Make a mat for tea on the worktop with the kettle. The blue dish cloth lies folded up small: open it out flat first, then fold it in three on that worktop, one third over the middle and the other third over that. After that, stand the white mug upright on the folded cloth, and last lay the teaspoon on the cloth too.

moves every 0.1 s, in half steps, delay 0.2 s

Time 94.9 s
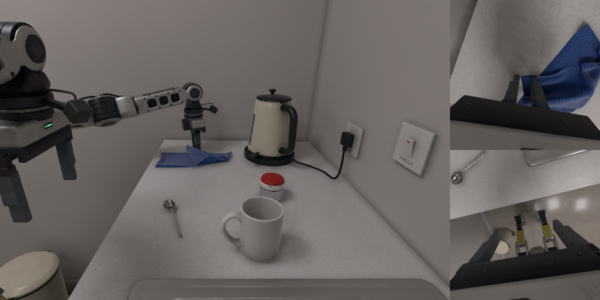C521 R432555338500600500502500400110e429515267 L477589476505600502538500407015e409546445

hold
L501502503500500500494
hold
hold
L500502500
L500502500500500500492
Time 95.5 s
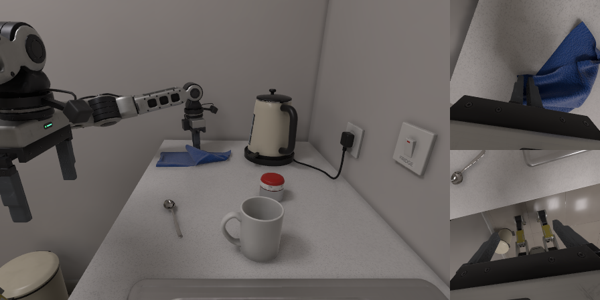C521 R432555338500600500502500400110e429515267 L476589476505600502538500407008e410546444

hold
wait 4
L500496500
L502482496503500499500
L502470494
L502466494501500498500
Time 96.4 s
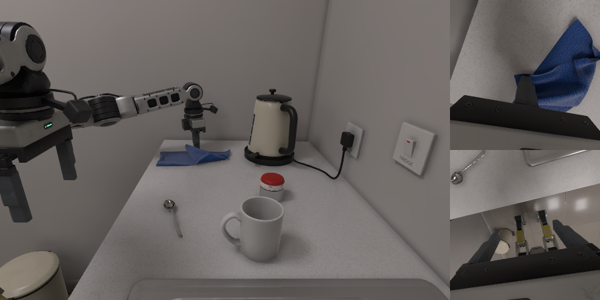C521 R432556338500600500502500400110e429515267 L477589476505600502538500407000e409546445

L504476495501500498500
hold
L500498500
hold
hold
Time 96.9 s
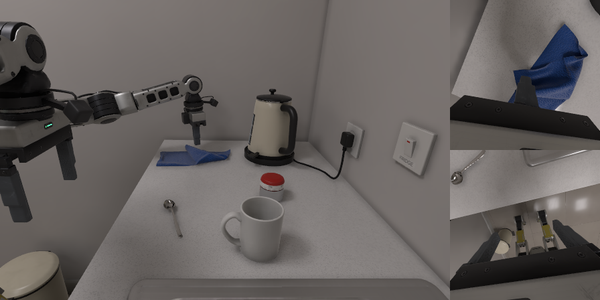C521 R432555338500600500502500400110e429515267 L477583475506600503538501407000e409544445

L497502516502508496520
L493508532500516494530
L493516532500516496500
L497522523502510496500
L500528511501506498500
L498530504
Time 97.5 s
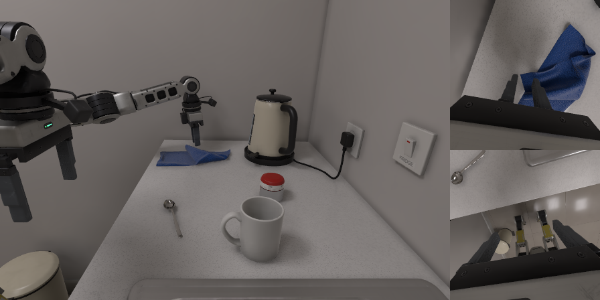C521 R432555338500600500502500400110e429515267 L476585481510599503529500404030e408545446

L500520500
hold
hold
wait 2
L499504502502500501493
hold
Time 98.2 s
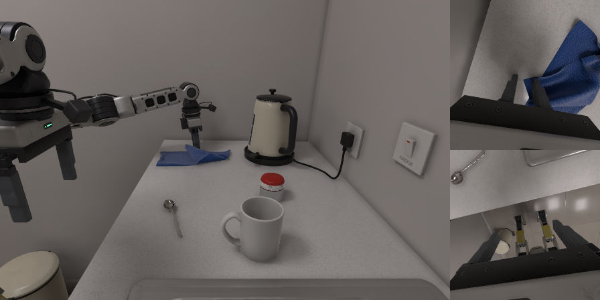C521 R432555338500600500502500400110e429515267 L476590481511599503527500404030e407546447

hold
hold
L500502500500498500492
hold
hold
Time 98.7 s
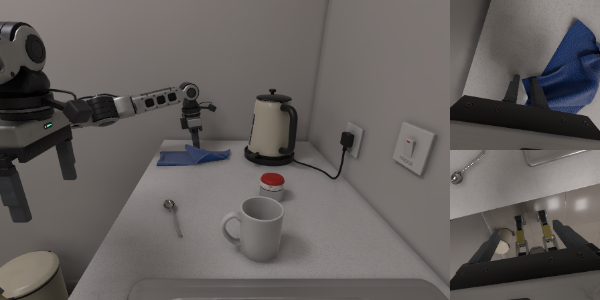C521 R432556338500600500502500400110e429515267 L476590481511599503527500404015e407547447

hold
L501504503499500502493
hold
L500502500502500501503
hold
L500502500500500500495
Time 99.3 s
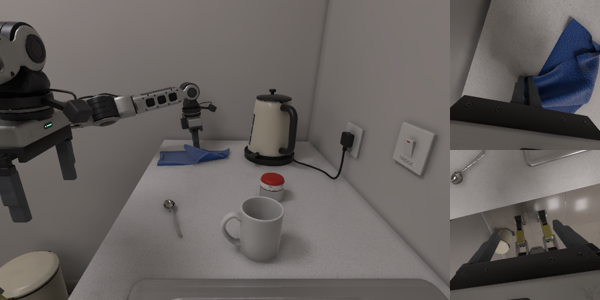C521 R432555338500600500502500400110e429515267 L476590482510599503528500404006e408546446

hold
hold
hold
hold
hold
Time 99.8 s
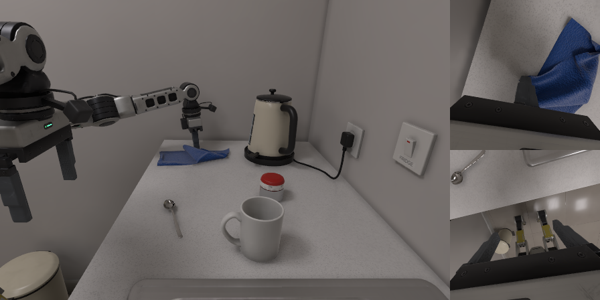C521 R432555338500600500502500400110e429515267 L476590481510599503528500404000e407546446

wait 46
L500494500
L501480498501500498500
L502468496
L502464496503500499500
L504474495
L503488497501500498500
L500498500
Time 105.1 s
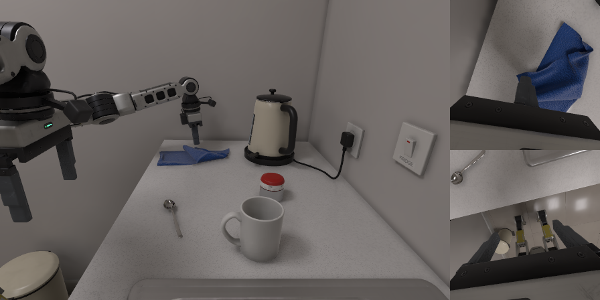C521 R432555338500600500502500400110e429515267 L476583481511599504528501404000e407544446

hold
hold
L497508507492508499534
L493514517486516496500
L495520513
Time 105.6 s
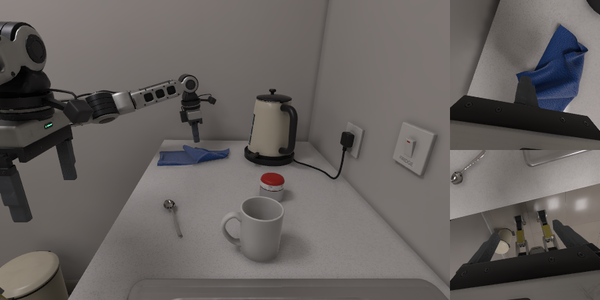C521 R432555338500600500502500400110e429515267 L476583481512599504527500404000e407544447

L498524506
L498526504500500500500
L499524502
L500516500
hold
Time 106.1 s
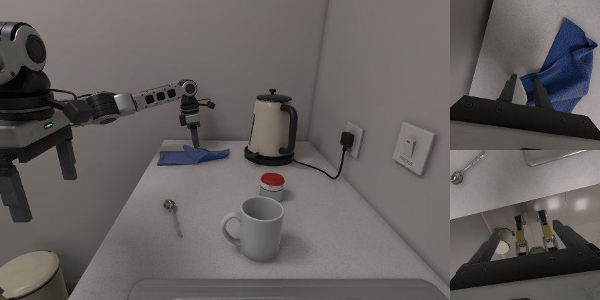C521 R432556338500600500502500400110e429515267 L475589483514599497521494402034e407545446

hold
L500502500500500500491
hold
hold
hold
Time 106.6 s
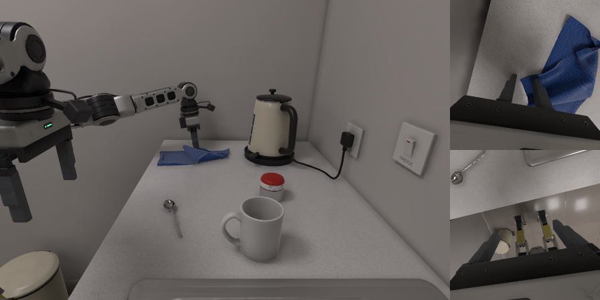C521 R432556338500600500502500400110e429515267 L475590483514599497521494402025e407546446

L500502500499500502490
L500502500499500502490
L502504501500500500500
hold
L499502502500500500494
